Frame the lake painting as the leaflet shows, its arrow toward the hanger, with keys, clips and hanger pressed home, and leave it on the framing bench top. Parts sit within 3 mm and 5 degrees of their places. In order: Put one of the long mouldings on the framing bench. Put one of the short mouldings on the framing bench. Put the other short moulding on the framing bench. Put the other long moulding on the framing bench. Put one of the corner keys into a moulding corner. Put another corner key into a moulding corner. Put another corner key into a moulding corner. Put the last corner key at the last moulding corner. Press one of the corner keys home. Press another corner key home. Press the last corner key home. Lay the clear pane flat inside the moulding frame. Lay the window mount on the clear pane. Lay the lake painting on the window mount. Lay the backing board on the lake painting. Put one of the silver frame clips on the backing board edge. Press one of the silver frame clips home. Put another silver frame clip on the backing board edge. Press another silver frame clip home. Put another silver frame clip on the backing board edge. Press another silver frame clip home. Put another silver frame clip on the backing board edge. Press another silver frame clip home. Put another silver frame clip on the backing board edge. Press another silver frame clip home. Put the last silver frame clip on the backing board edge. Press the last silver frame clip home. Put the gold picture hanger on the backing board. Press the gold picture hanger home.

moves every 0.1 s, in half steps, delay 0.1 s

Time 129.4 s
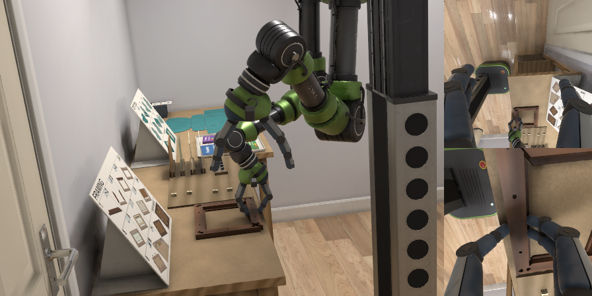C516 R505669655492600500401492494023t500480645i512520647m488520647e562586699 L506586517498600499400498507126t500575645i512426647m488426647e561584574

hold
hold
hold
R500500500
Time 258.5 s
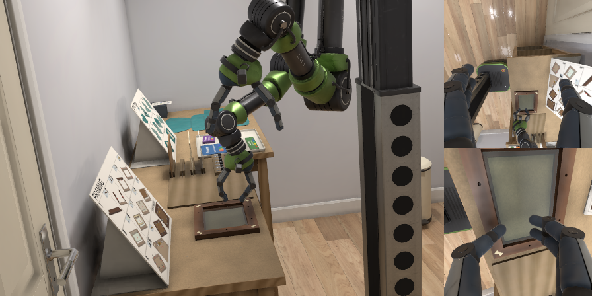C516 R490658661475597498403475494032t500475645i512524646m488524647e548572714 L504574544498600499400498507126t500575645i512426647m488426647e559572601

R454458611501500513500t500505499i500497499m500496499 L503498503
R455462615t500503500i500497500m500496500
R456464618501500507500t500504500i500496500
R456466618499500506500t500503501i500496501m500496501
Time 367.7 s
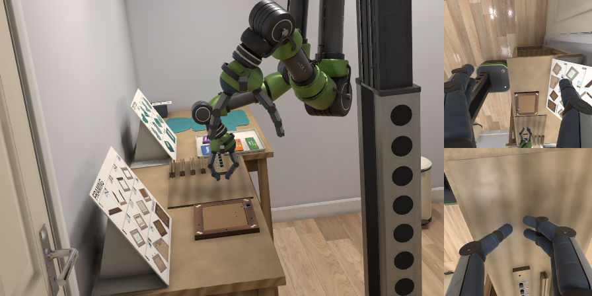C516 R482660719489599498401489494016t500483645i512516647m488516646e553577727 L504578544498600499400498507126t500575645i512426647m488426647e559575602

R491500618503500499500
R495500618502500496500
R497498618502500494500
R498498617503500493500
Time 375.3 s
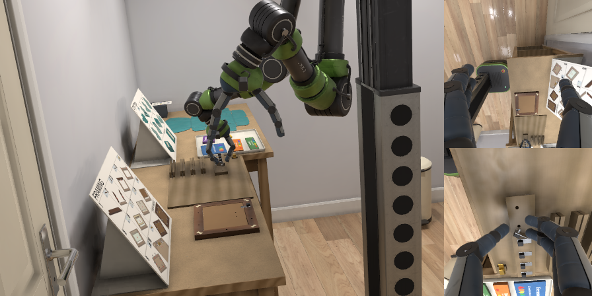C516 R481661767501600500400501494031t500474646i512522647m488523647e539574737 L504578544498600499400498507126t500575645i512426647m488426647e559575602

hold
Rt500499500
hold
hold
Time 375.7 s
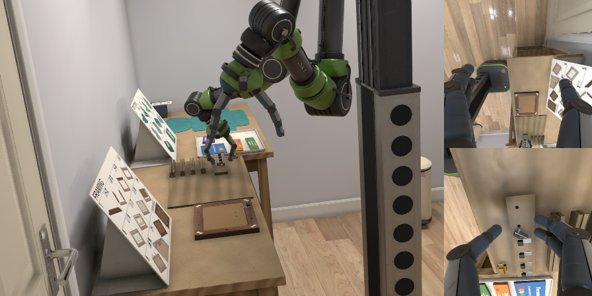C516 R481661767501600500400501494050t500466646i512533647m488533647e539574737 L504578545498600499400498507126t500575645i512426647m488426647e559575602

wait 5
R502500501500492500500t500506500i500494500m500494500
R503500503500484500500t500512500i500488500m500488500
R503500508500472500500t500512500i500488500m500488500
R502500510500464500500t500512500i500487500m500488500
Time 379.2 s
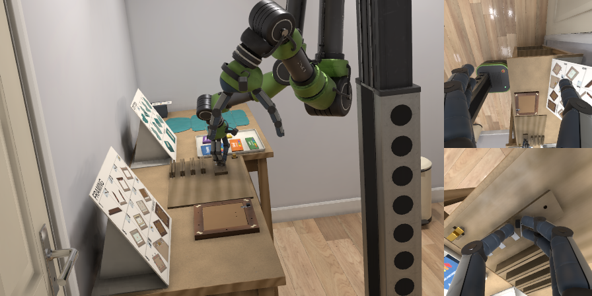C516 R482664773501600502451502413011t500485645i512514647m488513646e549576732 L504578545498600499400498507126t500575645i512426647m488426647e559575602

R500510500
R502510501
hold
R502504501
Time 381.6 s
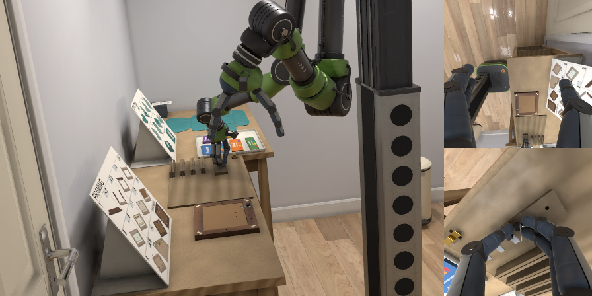C516 R482666773501600502450503413011t500485645i512514647m488513646e548576733 L504578545498600499400498507126t500575645i512426647m488426647e559575602

hold
Rt500505500i500494500m500495500
Rt500501499i500499499m500499499
Rt500504498i500497498m500497498
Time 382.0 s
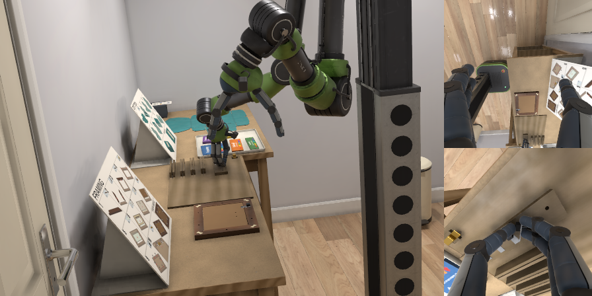C516 R482666773501600502450503413005t500488646i512511647m488511647e548576733 L504578545498600499400498507126t500575645i512426647m488426647e559575602

Rt500506497i500496498m500496498
R502500501
hold
hold
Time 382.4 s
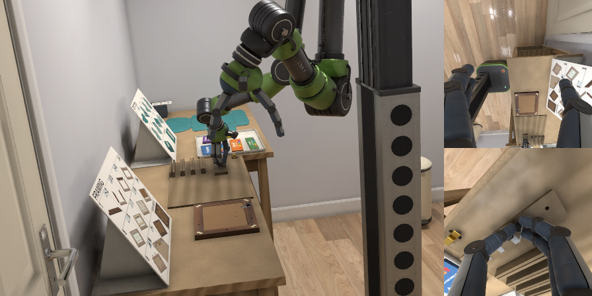C516 R482666773501600502450503413004t500489645i512510646m488511646e548576733 L504578545498600499400498507126t500575645i512426647m488426647e559575602

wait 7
R502496501
R502494501
R502490501
R503488499
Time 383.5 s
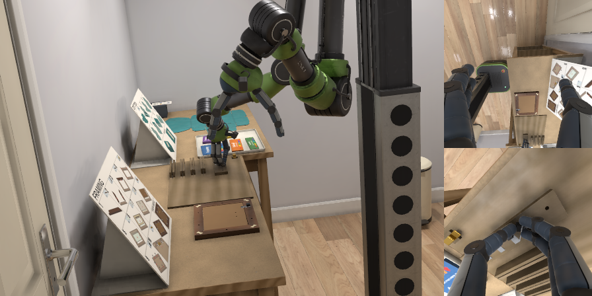C516 R482666773501600502450503413004t500489645i512510646m488511646e548576732 L504578545498600499400498507126t500575645i512426647m488426647e559575602

R502486501
R502486501
R502486501
R502486501
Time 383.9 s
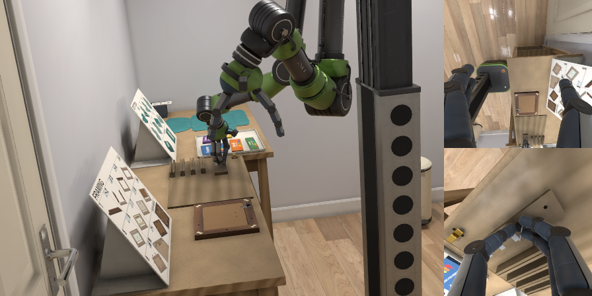C516 R482664773501600502450503413004t500489645i512510646m488511646e549576732 L504578545498600499400498507126t500575645i512426647m488426647e559575602

R502488501
R502488501
R502492501
hold
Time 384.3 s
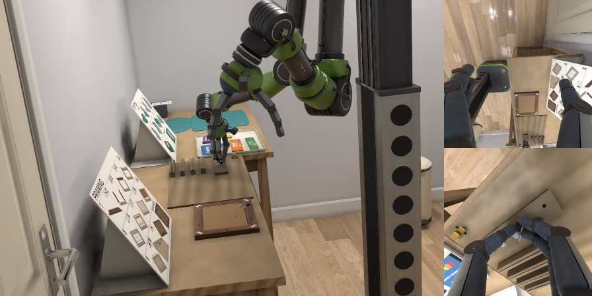C516 R482662773501600502450503413004t500489645i512510646m488511646e550576732 L504578545498600499400498507126t500575645i512426647m488426647e559575602

R501496503
hold
hold
hold
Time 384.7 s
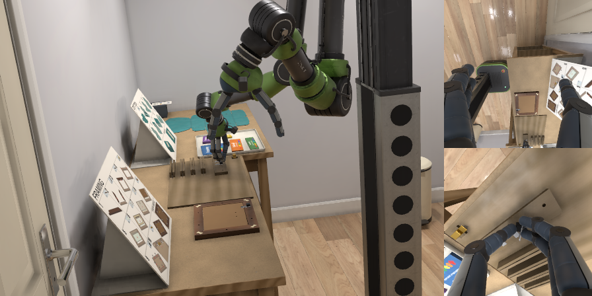C516 R482661773501600502450503413004t500489645i512510646m488511646e550576732 L504578545498600499400498507126t500575645i512426647m488426647e559575602

R497498497498508499500
R493498495498518499500t500504499m500495498
R490498493498530499500
R487500494500538500500
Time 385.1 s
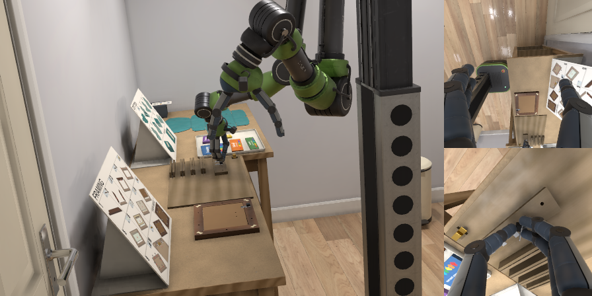C516 R481661773502600502446502416004t500489645i512510646m488511646e549576732 L504578545498600499400498507126t500575645i512426647m488426647e559575602

R489500495500544500500
R489498495500548500500
R489498495498548499500
R489498495499548497500
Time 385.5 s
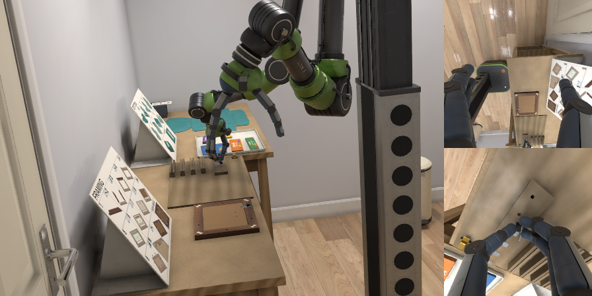C516 R478661772502600501424502435004t500489645i512510646m488511646e542575735 L504578545498600499400498507126t500575645i512426647m488426647e559575602

R489498495501548498500
R489498495500548500500
R489498495500546500500
R491498496498546499500
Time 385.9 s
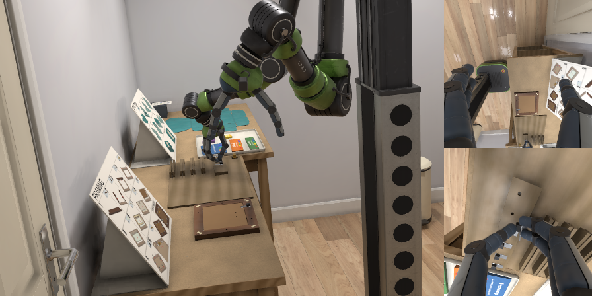C516 R476661771503600501411503454004t500489645i512510646m488511646e537573737 L504578545498600499400498507126t500575645i512426647m488426647e559575602

R489498495498546499500
R489498495500548500500
R489500495500548500500
R492500494500548500500
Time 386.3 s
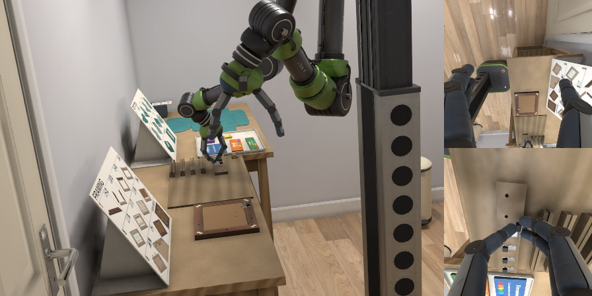C516 R474661770503600500402503479004t500489645i512510646m488511646e531571739 L504578545498600499400498507126t500575645i512426647m488426647e559575602

R489498495500548500500
R489498495500548500500
R489498495500548500500
R489498495498546499500
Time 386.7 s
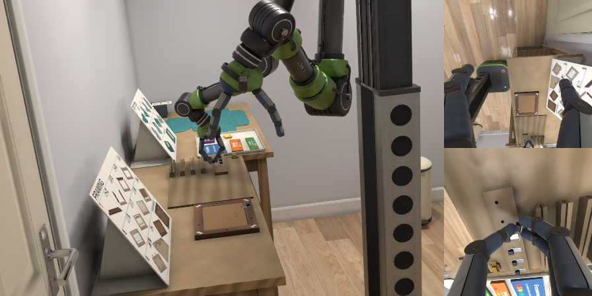C516 R472661770503600500401503510004t500489645i512510646m488511646e526569742 L504578545498600499400498507126t500575645i512426647m488426647e559575602

R491498496498546499500
R489498495498546499500
R492498494499548502500
R490498493499548502500
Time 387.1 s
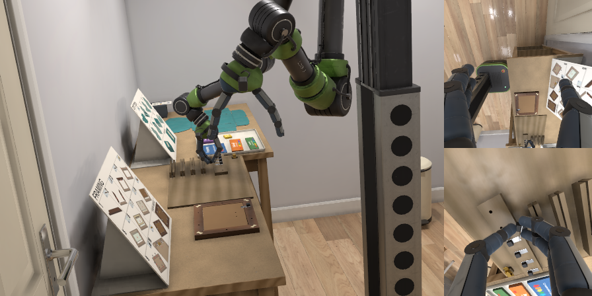C516 R470661769503600499406504533004t500489645i512510646m488511646e524568744 L504578545498600499400498507126t500575645i512426647m488426647e559575602

R490498493499548502500
R489498495500546500500
R489498495500546500500
R489500495500548500500
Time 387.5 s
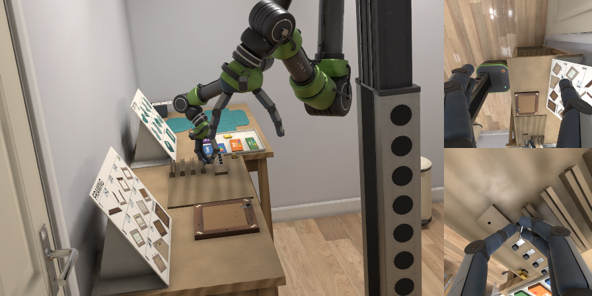C516 R468661768502600498418503557004t500489645i512510646m488511646e523567746 L504577545498600499400498507126t500575645i512426647m488426647e559575602

R490500493498548499500
R490500493498548499500
R489498495500546500500
R489498495499548502500
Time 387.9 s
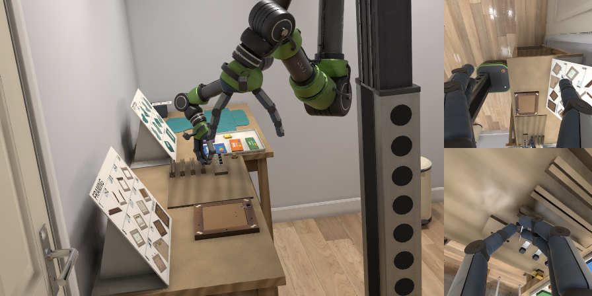C516 R466661767502600497436504577004t500489645i512510646m488511646e523566747 L504578545498600499400498507126t500575645i512426647m488426647e559575602

R489498495499548502500
R492500494499546502500
R492502494500542500500
R492502494500536500500
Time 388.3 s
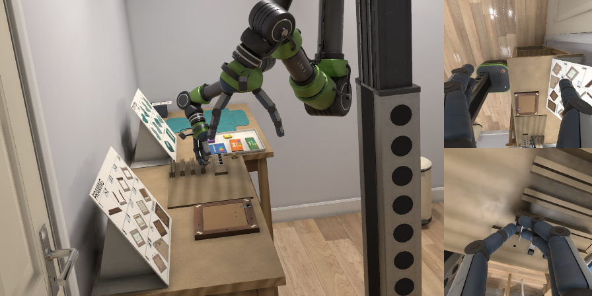C516 R464661766501600497459503591004t500489645i512510646m488511646e525567748 L504577545498600499400498507126t500575645i512426647m488426647e559575602

R489504495500528500500
R491506496500520500500
R494506498502512501500
hold
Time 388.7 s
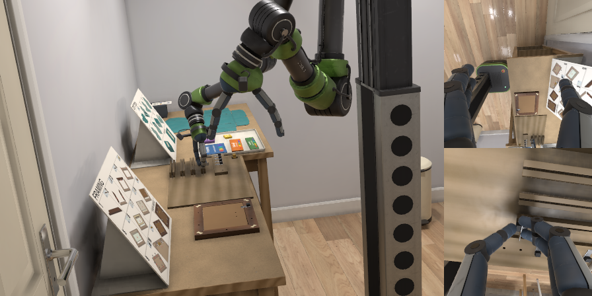C516 R463662766501600497474503596004t500489645i512510646m488511646e525567748 L504578545498600499400498507126t500575645i512426647m488426647e559575602

hold
hold
hold
R502500501
R502502501
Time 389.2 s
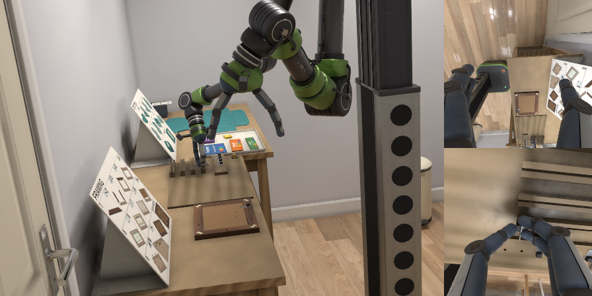C516 R462662766501600497475503597004t500489645i512510646m488511646e526568747 L504577545498600499400498507126t500575645i512426647m488426647e559575602

R504504502
R504504502
R504504502
hold
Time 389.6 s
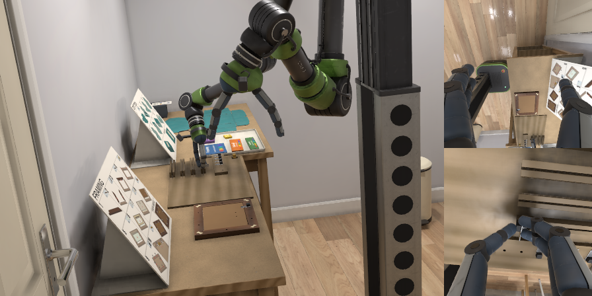C516 R463663766501600497475503597004t500489645i512510646m488511646e525567748 L504578545498600499400498507126t500575645i512426647m488426647e559575602

R502502501
R500502500
hold
R502498501
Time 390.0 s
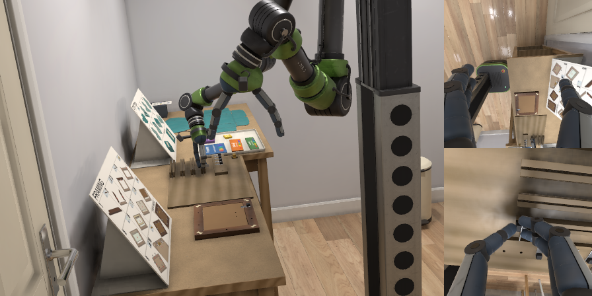C516 R463664766501600497475503597003t500489645i512509646m488510646e525567748 L504577545498600499400498507126t500575645i512426647m488426647e559575602

hold
hold
hold
hold
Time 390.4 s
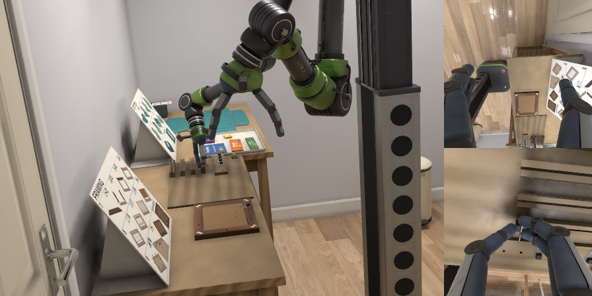C516 R463663766501600497475503597003t500489645i512509646m488510646e525567748 L504578545498600499400498507126t500575645i512426647m488426647e559575602

R503498499
Rt500503499i500499500
hold
R500500500
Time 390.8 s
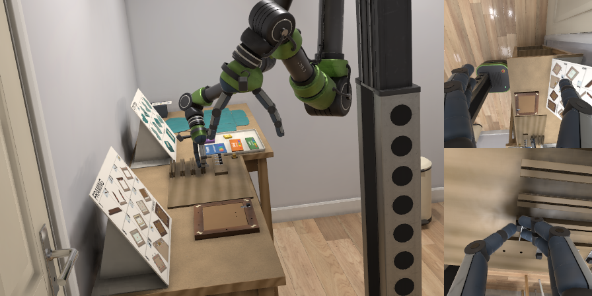C516 R463663766501600497475503597004t500489645i512510647m488510646e525567748 L504577545498600499400498507126t500575645i512426647m488426647e559575602

hold
hold
R503502499m500496499
R503500499
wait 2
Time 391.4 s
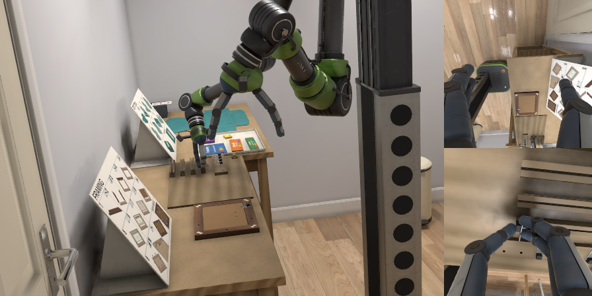C516 R463663766501600498475503597004t500489645i512510647m488510646e525567748 L504577545498600499400498507126t500575645i512426647m488426647e559575602

Rt500504498i500497499m500495498
Rt500502499i500499499m500498499
Rt500499500i500501500m500501500
Rt500498500i500502500m500502500
Rt500497500i500503500m500503500
